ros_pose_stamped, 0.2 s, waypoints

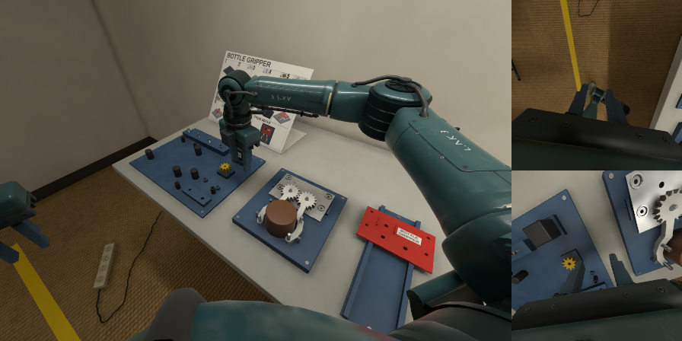R 544 -122 912, -1 0 -100, -92 -40 1, 46. L 399 309 938, 0 0 -100, 36 -93 0, 32. Base. Head -18 42. Camera 109 -26 1278, 71 -23 -67, -31 -95 0
right_pose: {position: {x: 0.5441, y: -0.1222, z: 0.9117}, orientation: {x: 0.838, y: -0.546, z: -0.005, w: 0.004}}
right_gripper: {position: 0.0459}
left_pose: {position: {x: 0.3995, y: 0.3089, z: 0.9375}, orientation: {x: -0.983, y: -0.182, z: 0.000, w: 0.001}}
left_gripper: {position: 0.0324}
base: {forward: 0.0000, left: 0.0000, turn_left: 0.000}
head: {pan: -0.314, tilt: 0.733}

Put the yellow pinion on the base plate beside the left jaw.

right_pose: {position: {x: 0.5854, y: -0.0958, z: 0.8965}, orientation: {x: 0.817, y: -0.577, z: 0.001, w: 0.002}}
left_pose: {position: {x: 0.3994, y: 0.3089, z: 0.9374}, orientation: {x: -0.983, y: -0.182, z: 0.001, w: 0.000}}
head: {pan: -0.312, tilt: 0.733}
